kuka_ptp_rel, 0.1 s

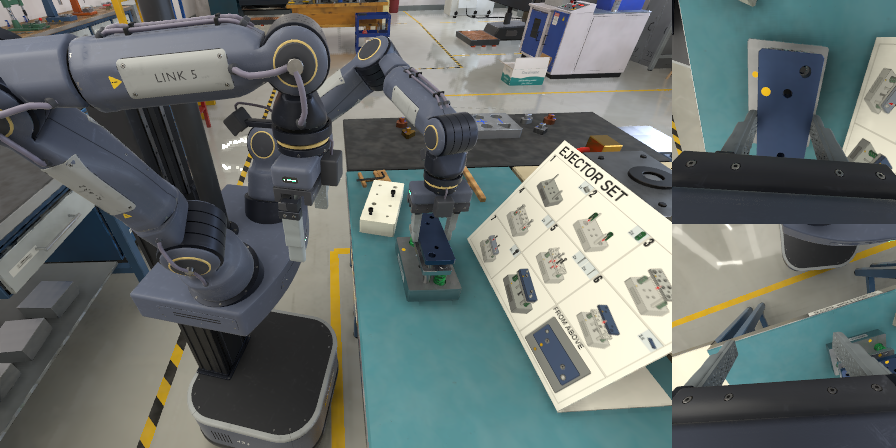R joints -18 -10 -1 103 -19 93 17, 302 -243 281, 0 0 -100, 0 100 0, 110. L joints -5 54 46 78 -51 82 -16, 491 -20 111, 0 0 -100, 97 25 0, 58. Torso joints 480. Base. Camera 433 -616 589, -19 76 -62, 97 22 -2

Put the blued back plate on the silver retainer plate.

L: PTP_REL {A1 0.06, A2 0.32, A3 -0.28, A4 0.51, A5 -0.26, A6 -0.72, A7 0.32}
L: GRIP(47.8)
